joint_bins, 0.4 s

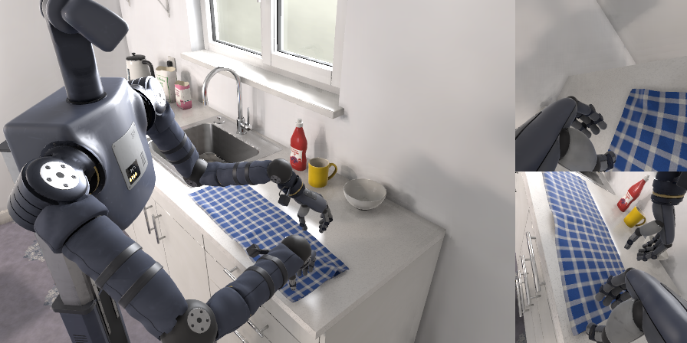R joints 52 22 -77 83 74 -50 -35, 490 31 974, 3 0 -100, 7 100 0, 34, tips 15 22 125, 21 71 125, 4 71 125, -12 72 121, -28 74 109. L joints 13 21 -18 104 9 -75 21, 542 224 997, 0 5 -100, -100 1 0, 34, tips 15 -22 124, 21 -71 125, 4 -71 125, -12 -72 121, -28 -74 109. Torso joints 907. Camera 498 -744 1789, -11 85 -52, 99 11 -3

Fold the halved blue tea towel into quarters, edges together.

122 124 127 117 128 134 119 91 128 128 128 128 128 128 128 128 128 128 128 128 128 128 128 151 107 112 84 122 148 123 92 128 128 128 128 128 128 128 128 128 128 128 128 128 128 128 128
